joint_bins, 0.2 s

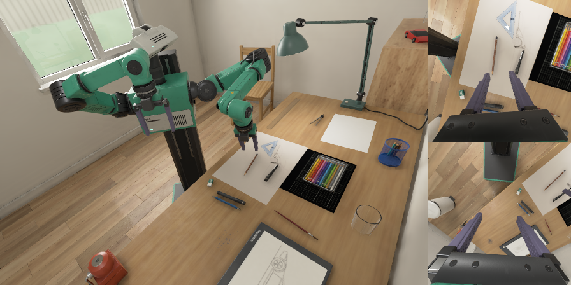R joints 126 20 -77 104 130 -103 93, 331 23 1104, 0 0 -100, 0 100 0, 80. L joints 26 111 -25 144 106 -92 20, 270 344 903, -23 15 -96, 39 92 5, 44. Torso joints 681. Camera 965 223 1499, -79 -3 -61, 8 99 -14

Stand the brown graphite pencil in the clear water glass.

128 128 128 127 128 127 127 255 73 151 161 126 132 158 122 140 127
